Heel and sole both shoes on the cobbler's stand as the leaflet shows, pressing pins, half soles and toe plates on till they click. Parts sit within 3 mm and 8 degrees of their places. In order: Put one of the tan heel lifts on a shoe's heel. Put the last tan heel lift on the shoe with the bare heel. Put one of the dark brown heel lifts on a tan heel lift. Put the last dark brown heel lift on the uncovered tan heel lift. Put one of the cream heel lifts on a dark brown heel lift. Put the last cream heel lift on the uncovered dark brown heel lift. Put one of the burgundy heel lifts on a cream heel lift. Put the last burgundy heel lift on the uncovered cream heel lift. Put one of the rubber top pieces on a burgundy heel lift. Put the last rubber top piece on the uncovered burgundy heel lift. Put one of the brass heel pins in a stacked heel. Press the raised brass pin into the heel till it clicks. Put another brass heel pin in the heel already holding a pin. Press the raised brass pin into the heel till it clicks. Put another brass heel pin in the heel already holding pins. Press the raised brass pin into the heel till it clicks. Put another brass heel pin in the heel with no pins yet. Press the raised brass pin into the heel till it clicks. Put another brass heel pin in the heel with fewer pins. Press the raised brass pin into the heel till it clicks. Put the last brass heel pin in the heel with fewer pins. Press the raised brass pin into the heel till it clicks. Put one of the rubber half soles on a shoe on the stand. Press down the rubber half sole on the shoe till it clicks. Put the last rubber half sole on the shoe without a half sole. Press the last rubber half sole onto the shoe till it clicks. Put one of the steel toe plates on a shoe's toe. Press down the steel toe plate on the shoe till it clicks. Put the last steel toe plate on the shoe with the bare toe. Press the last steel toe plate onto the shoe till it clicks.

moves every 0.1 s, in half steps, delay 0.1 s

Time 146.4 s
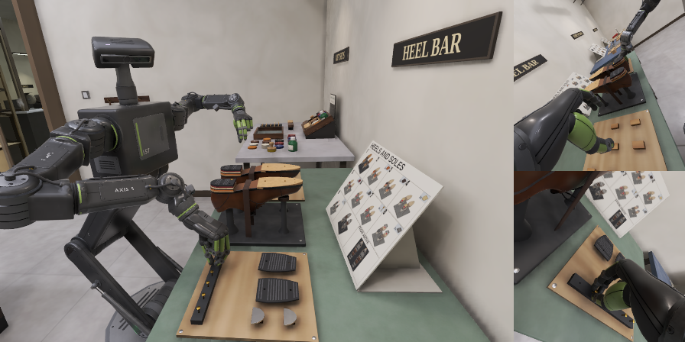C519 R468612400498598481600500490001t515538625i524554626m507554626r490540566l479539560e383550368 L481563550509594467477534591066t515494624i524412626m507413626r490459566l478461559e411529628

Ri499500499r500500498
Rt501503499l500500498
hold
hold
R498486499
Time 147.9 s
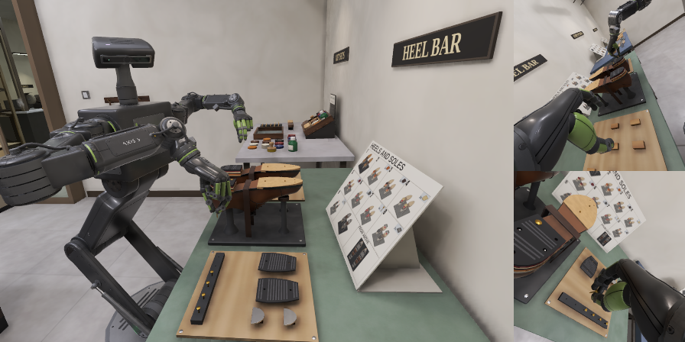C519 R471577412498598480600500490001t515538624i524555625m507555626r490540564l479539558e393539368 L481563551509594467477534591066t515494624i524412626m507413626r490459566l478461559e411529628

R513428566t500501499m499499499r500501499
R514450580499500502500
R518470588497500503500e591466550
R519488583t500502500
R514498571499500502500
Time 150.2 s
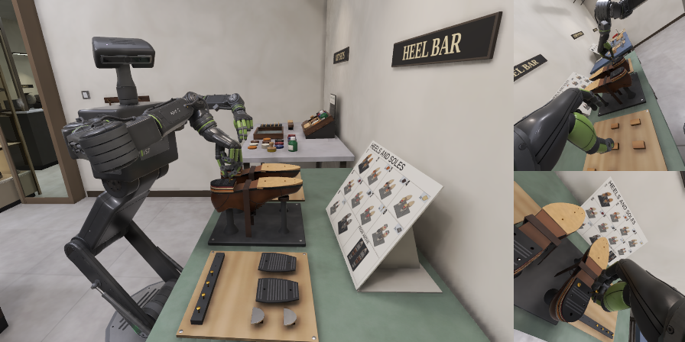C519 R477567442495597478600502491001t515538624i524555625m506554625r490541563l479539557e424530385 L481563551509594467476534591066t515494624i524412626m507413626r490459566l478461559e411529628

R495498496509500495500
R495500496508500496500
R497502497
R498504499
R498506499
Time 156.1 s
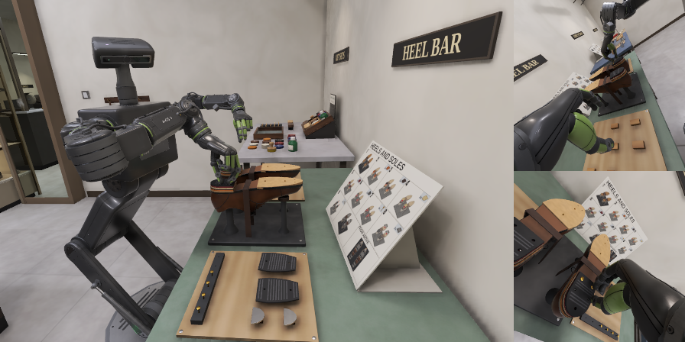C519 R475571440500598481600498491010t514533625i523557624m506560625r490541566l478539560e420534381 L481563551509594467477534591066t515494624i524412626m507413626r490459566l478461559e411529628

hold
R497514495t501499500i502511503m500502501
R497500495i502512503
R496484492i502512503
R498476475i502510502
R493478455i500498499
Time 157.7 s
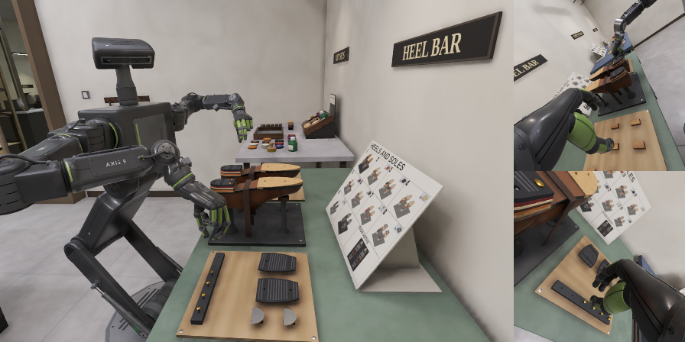C519 R468596396498598481600500491014t515532625i524561625m506562626r490541566l478539560e379544367 L481563550509594467477534591066t515494624i524412626m507413626r490459566l478461559e411530628

R495562462
R497546482
R499530494500500500500
R498520499
R500510500
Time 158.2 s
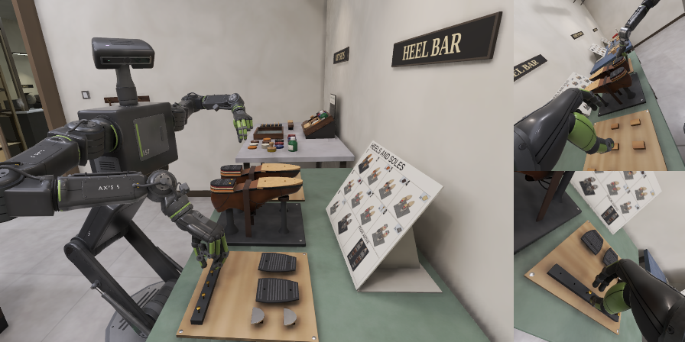C519 R467608390498598481600500491014t515532625i524561625m506562626r490541566l478539560e377547367 L481563550509594467477534591066t515494624i524412626m507413626r490459566l478461559e411530628

hold
hold
hold
hold
hold
R502498501
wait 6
R497506500500502500500
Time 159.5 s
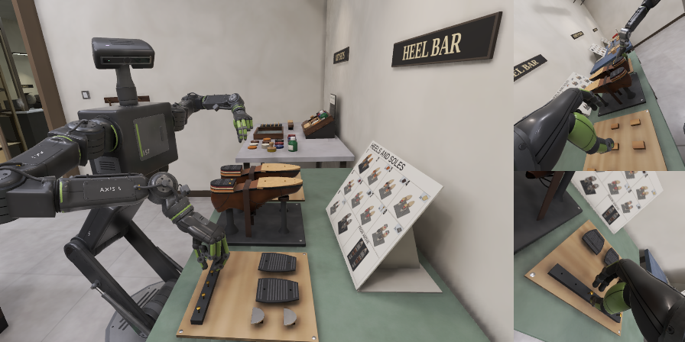C519 R468608390498598481600500491014t515532625i524561625m506562626r490541566l478539560e377547367 L481563550509594467477534591066t515494624i524412626m507413626r490459566l478461559e411530628

R497512500
R499514502
R500514500
R498510499
R498506499
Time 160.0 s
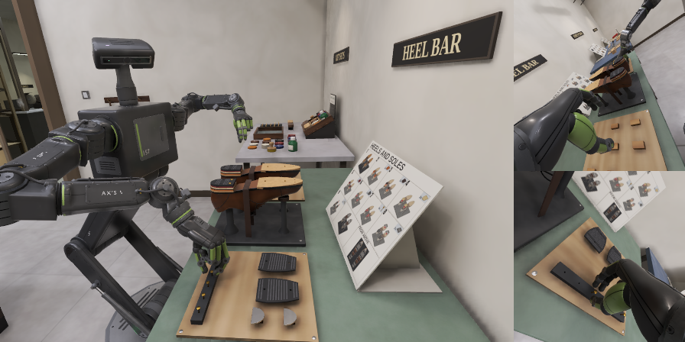C519 R467611391498598481599500490014t515532625i524561625m506562626r490541566l478539560e377548367 L481563550509594467477534591066t515494624i524412626m507413626r490459566l478461559e411530628

hold
R500500500
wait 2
Rt500506499i500496500m500494499
hold
Rt500505500i500495500m500495500
Rt500504500i500495500m500496500
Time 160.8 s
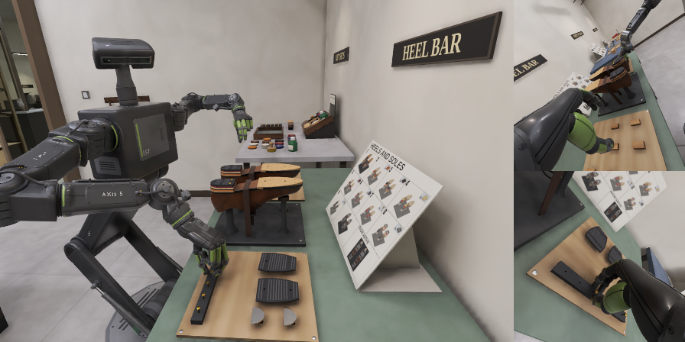C519 R467612390498598481599500490005t515537624i524558625m506556625r490541566l478539560e377548367 L481563550509594467477534591066t515494624i524412626m507413626r490459566l478461559e411530628

Rt500503500i500495500m500495500
Ri500495500
Rt500502499i499499499m500500499
Rr500500499l501500499
Rr500500498l501500498
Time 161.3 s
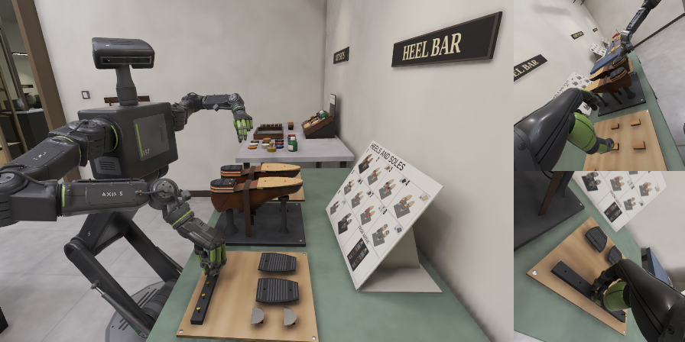C519 R467612390498598481599500490000t515538625i524553626m506553625r490541566l478539560e377548367 L481563550509594467477534591066t515494624i524412626m507413626r490459566l478461559e411530628

hold
hold
R500484500
R500466500
R500448503
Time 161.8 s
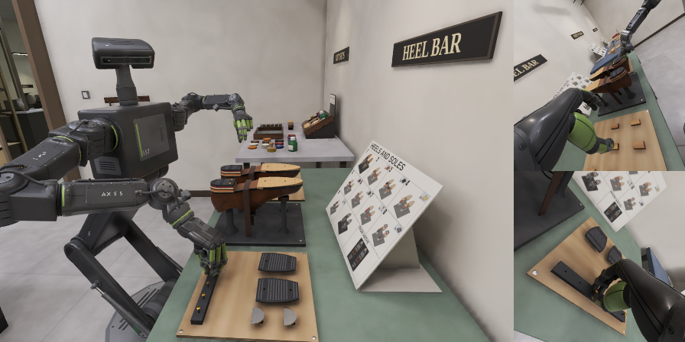C519 R467611390498598481599500490001t515539624i523555625m506554625r490541564l479539558e377548367 L481563550509594467477534591066t515494624i524412626m507413626r490459566l478461559e411530628

R499436510e500474497
R498422530r500500499
R497412550
R497410563
R496410567
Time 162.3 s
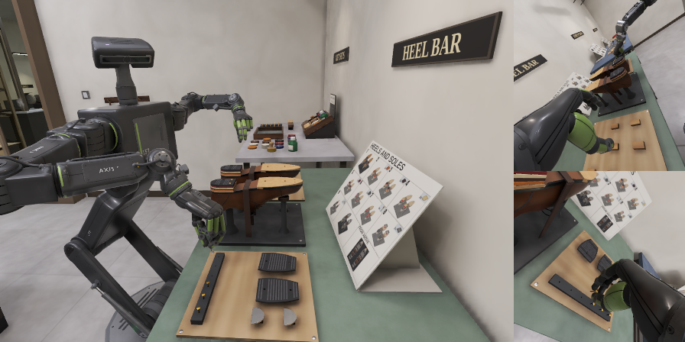C519 R467590398498598481599500490001t515539624i523555625m506554625r490540563l479539558e381541367 L481563550509594467476534591066t515494624i524412626m507413626r490459566l478461559e411529628

R496410567
R495412569t499501500
R496420577
R496432586500500503500t500501500e585460524
R495454597e593456536
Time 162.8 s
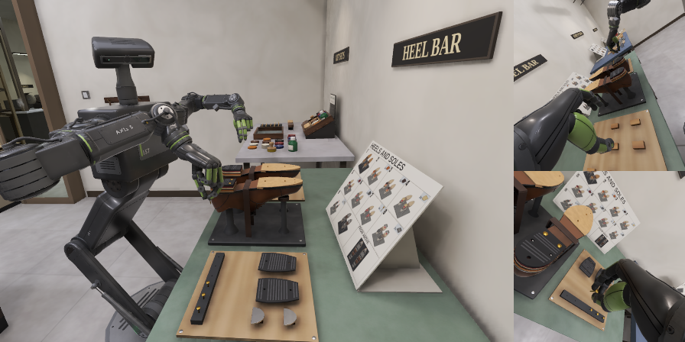C519 R466569416498598481599500490001t514539624i523555625m506554625r490540563l479539558e394536369 L481563550509594467477534591066t515494624i524412626m507413626r490459566l478461559e411529628

R494474601e595468543
R493492599e594476552
R497498588e582470555
R497506563e554470542
R496510539502498501500e529480527
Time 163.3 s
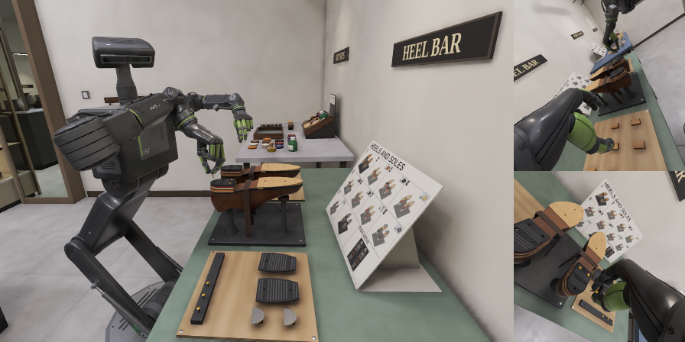C519 R465563442497598480599501490001t515539624i523555625m506554625r490540563l479539558e419526381 L481563551509594467477534591066t515494624i524412626m507413626r490459566l478461559e411529628

R496514517
R497516503
R500510497500500500500
hold
hold
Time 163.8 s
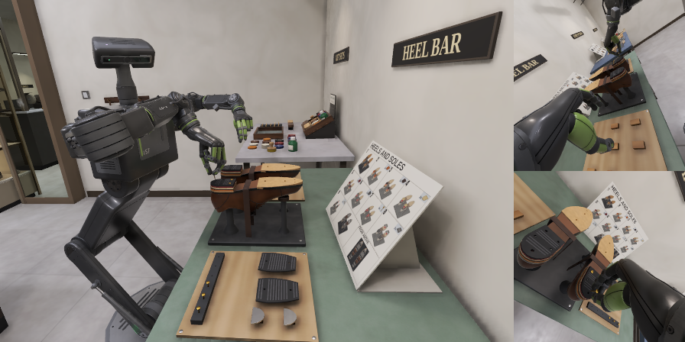C519 R464566447496598480600502491001t515539624i523555625m506554625r490540563l479539558e423525385 L481563550509594467477534591066t515494624i524412626m507413626r490459566l478461559e411529628

hold
hold
hold
R497500497
R495500496
hold
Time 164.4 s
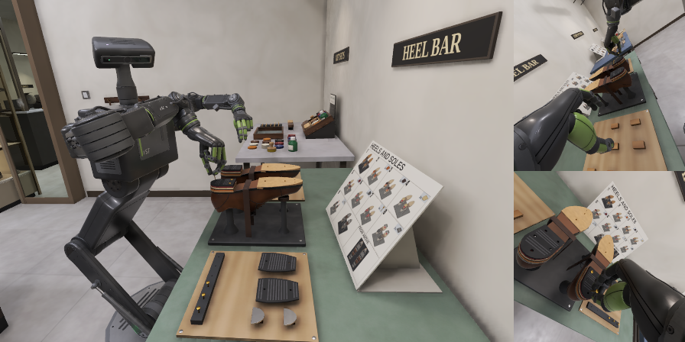C519 R464566447496598480600502491001t515539624i523555625m506554625r490540563l479539558e423525384 L481563551509594467476534591066t515494624i524412626m507413626r490459566l478461559e411529628

hold
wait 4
R500498500497500503500
R500500500493500505500
R500502500491500508500e514486514
R500502500490500509500e513476516
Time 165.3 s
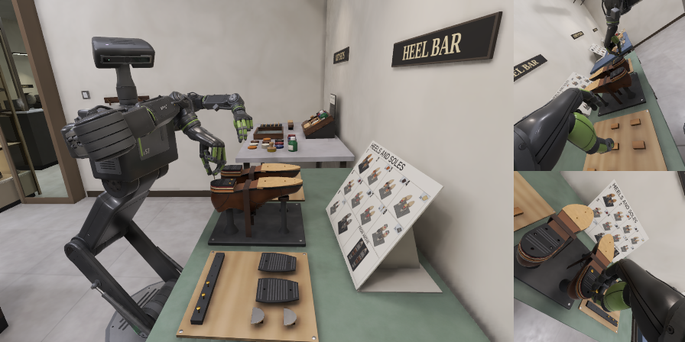C519 R464566447494597477599504491001t515539624i523555625m506554625r490540563l479539558e425523386 L481563551509594467477534591066t515494624i524412626m507413626r490459566l478461559e411529628

R500500500491500508500
R498500499493500505500e505476512
R498502499e499476507
R498502499e497484503
R498504499e497488500
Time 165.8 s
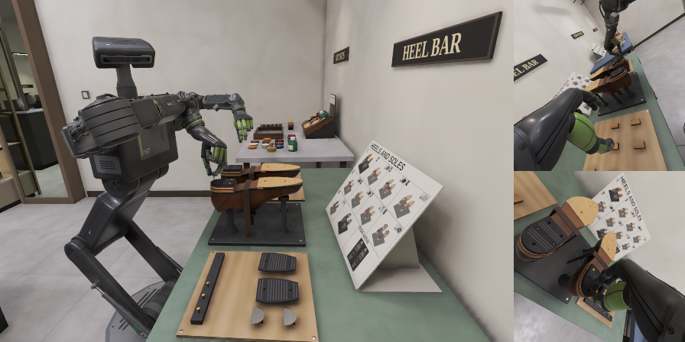C519 R464567447489595471599509490001t515539624i523555625m506554625r490540563l479539558e426518389 L481563551509594467476534591066t515494624i524412626m507413626r490459566l478461559e411529628

R497504497e496488499
R498506496e497494500
R500504497
R498502499
R498500499
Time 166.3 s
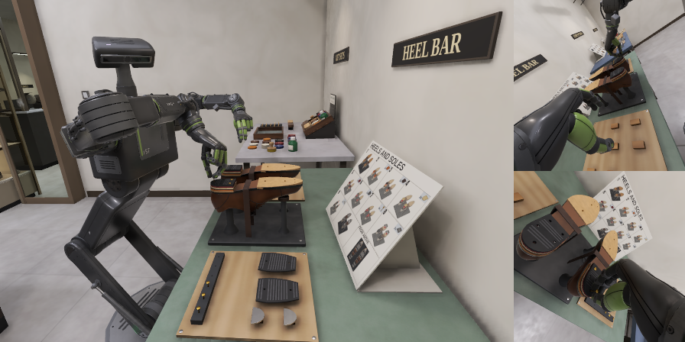C519 R464569447489595471599509490001t515539624i523555625m506554625r490540563l479539558e425517389 L481563551509594467477534591066t515494624i524412626m507413626r490459566l478461559e411529628

hold
hold
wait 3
R498502499
R498504499
R498504499
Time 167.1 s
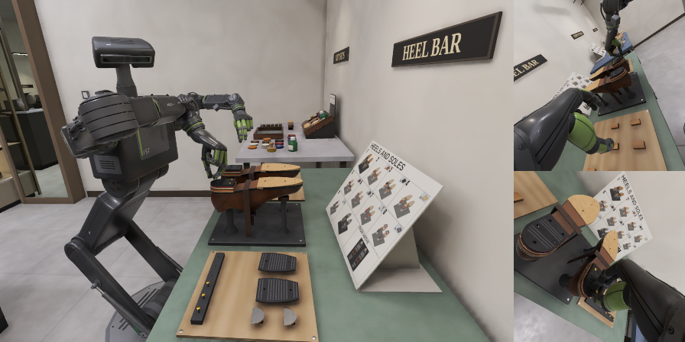C519 R464569447489595471599509490001t515539624i523555625m506554625r490540563l479539558e425517389 L481563551509594467477534591066t515494624i524412626m507413626r490459566l478461559e411529628

R498504499
hold
hold
hold
Ri501500500
Rt500498499i500502500m500503500r500500501l500500501
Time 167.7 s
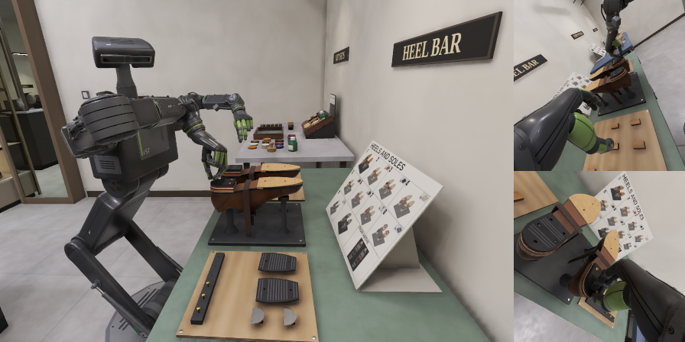C519 R464570447489595471599509490001t515539624i523555625m506554625r490540563l479539558e426517389 L481563551509594467476534591066t515494624i524412626m507413626r490459566l478461559e411529628

Rt500496500i500505500m500505500r500500502l500500502
Rt500495500i500505500m500506500r500500502
Rm500504501r500500502
hold
hold
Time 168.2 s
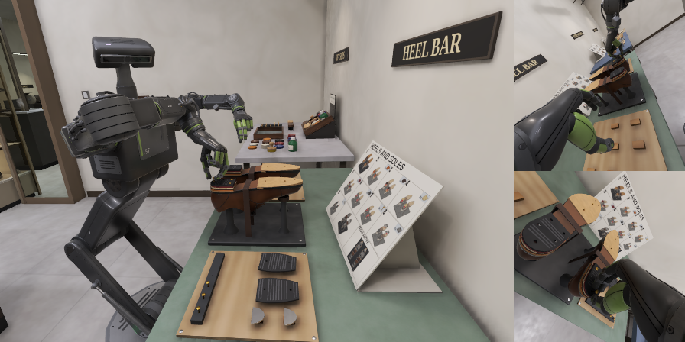C519 R464570447489595471599509490011t515534624i524560625m506560625r490540566l479539559e426517389 L481563551509594467476534591066t515494624i524412626m507413626r490459566l478461559e411529628

hold
R497498497
R497496497
R498492499
R498488499
R497484497501500498500
R494478495504500495500
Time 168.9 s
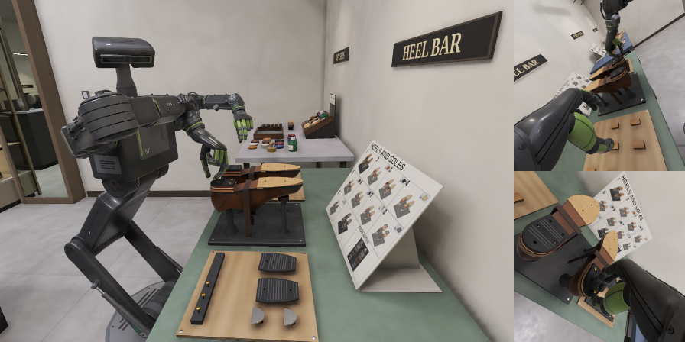C519 R464568447489595472599509490012t515534624i524560625m506561626r490540566l479539560e425517389 L481563551509594467477534591066t515494624i524412626m507413626r490459566l478461559e411529628

R488478490510500491500
R482486485514500486500
R484496484513500487500
hold
hold
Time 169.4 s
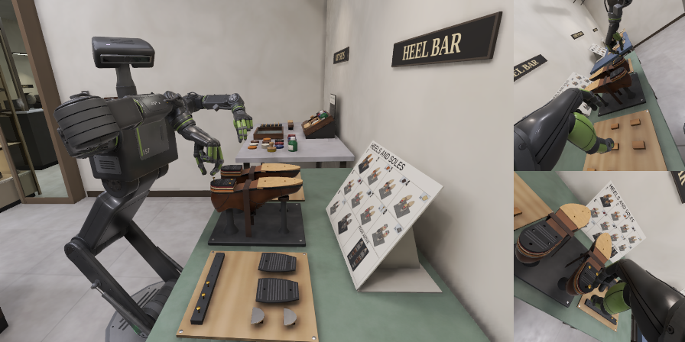C519 R461565445498598481600500490012t515534624i524560625m506561626r490540566l479539560e417518382 L481563550509594467477534591066t515494624i524412626m507413626r490459566l478461559e411529628

R500498500500500500500
hold
R497502497
R497510497
R497516497
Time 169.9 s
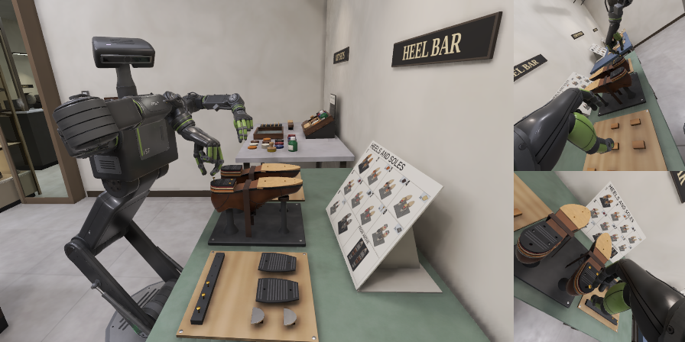C519 R462566445498598481600500490012t515534624i524560625m506561626r490540566l479539560e418519382 L481563551509594467476534591066t515494624i524412626m507413626r490459566l478461559e411529628

R498514499
R500512497
R500516497i500501501
R497518497i500502501
R497522497
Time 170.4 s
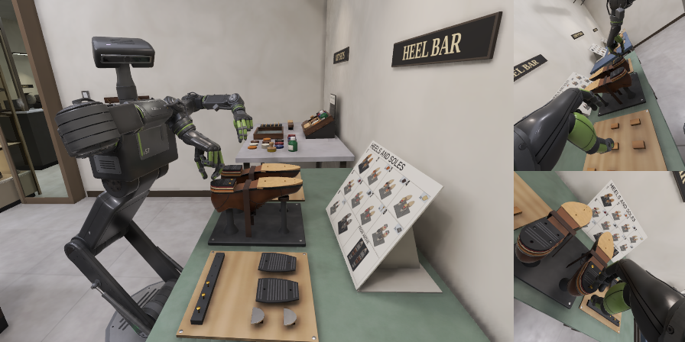C519 R462569445499598481600499491011t515534624i523558624m506561626r490540566l479539560e418520382 L481563551509594467476534591066t515494624i524412626m507413626r490459566l478461559e411529628

R495524496
R495524496i501504502
R497520497i501505502
R495516496
Ri501507502
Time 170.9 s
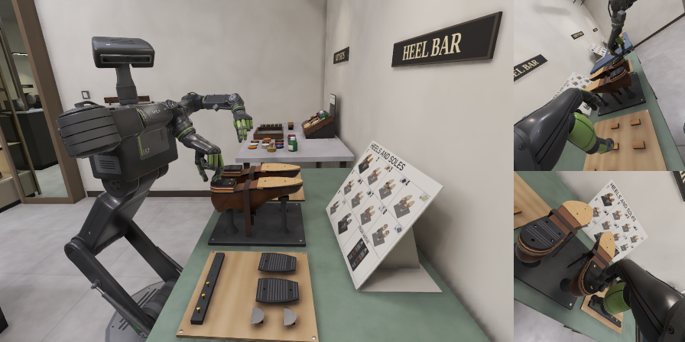C519 R462571445500598481600499490010t515534624i523557624m506561626r490540566l479539560e418522382 L481563551509594467477534591066t515494624i524412626m507413626r490459566l478461559e411529628

Ri501507503
Ri502508503
R497506495t500499501i502509503m500501500
R497490495t500499500i502510502
R500480484i502510502
R503478466i500502500
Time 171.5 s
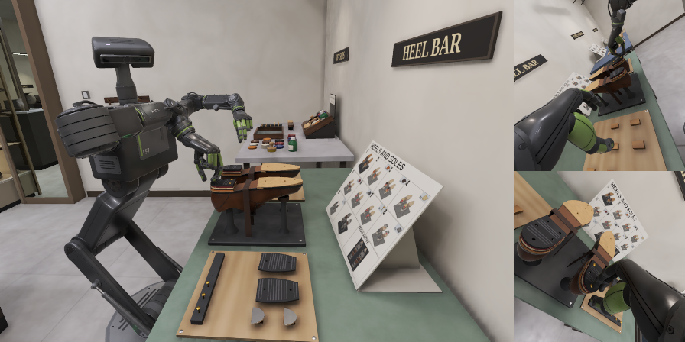C519 R461569445498598481600500491016t515533624i525566627m506562626r490540566l479539560e417521381 L481563551509594467477534591066t515494624i524412626m507413626r490459566l478461559e411529628

R502484442i499496499e441502464
R504490414i499494498e416512454
R505502397e405524455
R506520393
R508538397
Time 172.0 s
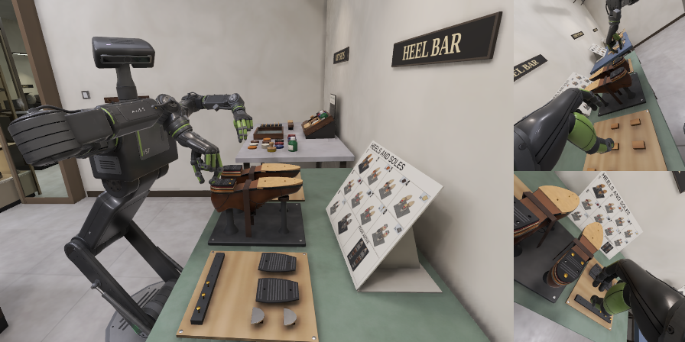C519 R463568424498598481600501490014t515533624i524562625m506562626r490540566l479539560e395526370 L481563550509594467477534591066t515494624i524412626m507413626r490459566l478461559e411529628

R508554406
R506566414
R505572419
R503574419
R503574419
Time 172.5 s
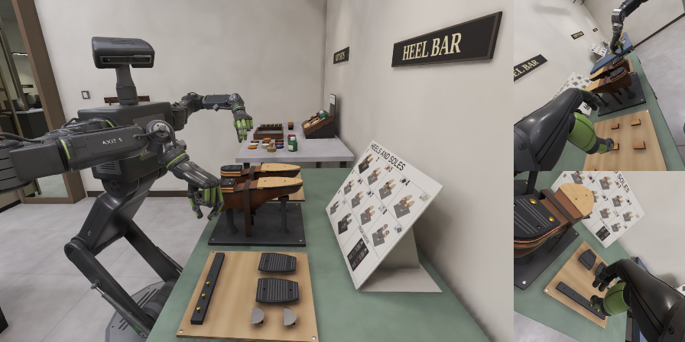C519 R465582402497598481600501491014t515533624i524562625m506562626r490540566l479539560e381534366 L481563550509594467477534591066t515494624i524412626m507413626r490459566l478461559e411529628

R503572422
R503570427
R505562444
R503550469
R500536487e503502500
